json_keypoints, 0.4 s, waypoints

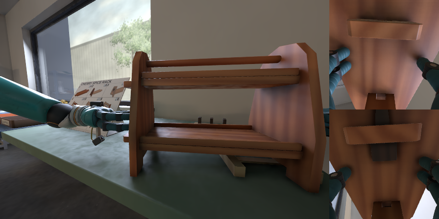R 491 -189 112, -13 99 0, -99 -13 0, 101, tips 0 -59 145, 12 59 146, -12 59 146. L 445 169 107, 13 -99 0, 99 13 0, 100, tips 0 59 146, 12 -58 146, -12 -59 146. Base. Head 14 6. Camera 177 23 158, 96 25 -10, 25 -97 0
{"right": {"points": [507.0, -307.6, 111.9, 550.9, -180.7, 111.7, 431.3, -196.7, 111.5], "thumb": [0.0, -59.1, 145.4], "index": [11.5, 58.7, 146.3], "middle": [-11.5, 58.5, 146.2]}, "left": {"points": [429.8, 288.4, 106.8, 504.6, 177.1, 106.5, 385.6, 161.7, 106.5], "thumb": [0.0, 58.7, 145.8], "index": [11.5, -58.1, 146.4], "middle": [-11.5, -58.5, 146.3]}, "base": [0.0, 0.0, 0.000], "head": [0.251, 0.100]}

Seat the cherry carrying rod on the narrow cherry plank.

{"right": {"points": [507.7, -315.8, 112.6, 551.7, -189.0, 112.0, 432.6, -204.6, 111.5], "thumb": [0.0, -59.3, 144.6], "index": [11.5, 57.6, 146.9], "middle": [-11.5, 58.2, 146.9]}, "left": {"points": [426.7, 303.9, 106.6, 501.3, 192.8, 107.5, 384.1, 177.1, 108.3], "thumb": [0.0, 57.7, 145.3], "index": [11.5, -58.0, 146.9], "middle": [-11.5, -58.3, 146.9]}}
